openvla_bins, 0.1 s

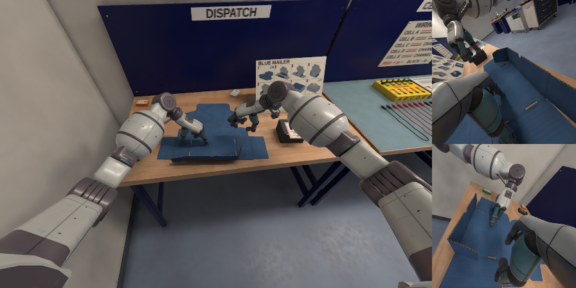R 125 -75 851, -5 64 77, -95 -28 17, 21, tips 24 29 134, 25 87 135, 8 54 93. L -109 -12 904, 1 64 76, -100 -3 3, 76, tips 21 8 153, 21 -122 155, 9 -54 93. Base. Camera 695, 0 -65 -76

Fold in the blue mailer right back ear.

134 120 136 128 118 118 45 128 128 128 128 128 128 128 128 128 128 128 128 128 128 128 132 128 128 128 128 128 128 128 128 128 128 128 128
